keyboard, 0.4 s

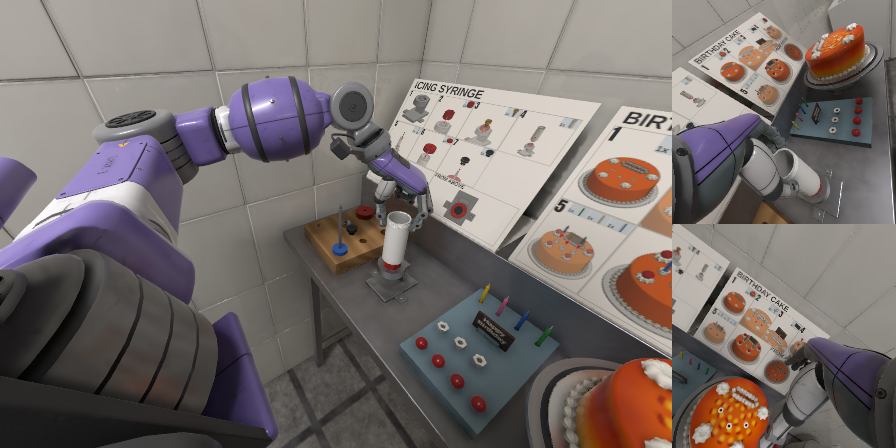R 361 74 37, 0 100 0, 85 0 53, 96, tips 15 -12 123, 21 106 124, 4 106 125, -13 107 122. L 118 281 403, 0 100 1, -98 0 19, 37, tips 16 -21 124, 24 -73 125, 6 -73 125, -10 -43 56. Base. Head 58 35. Camera 460, 0 58 82, 100 0 0

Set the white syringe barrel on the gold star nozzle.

L> w1 e43 x15 thumb 0 -1 -1 middle 0 1 0
